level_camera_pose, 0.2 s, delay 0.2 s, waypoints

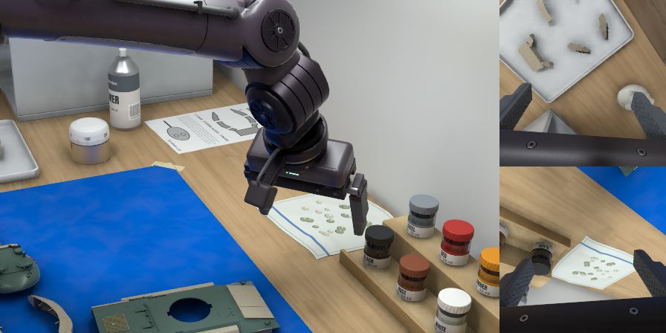R 90 486 854, 20 89 40, -91 3 40, 110. L -499 390 1207, 0 100 0, -94 0 34, 110. Camera 581, 1 45 89, 100 -3 0
R522622463520589540409503540110 L375598552500600500406500534110

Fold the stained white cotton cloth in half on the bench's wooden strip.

R521622466522589540409503542110
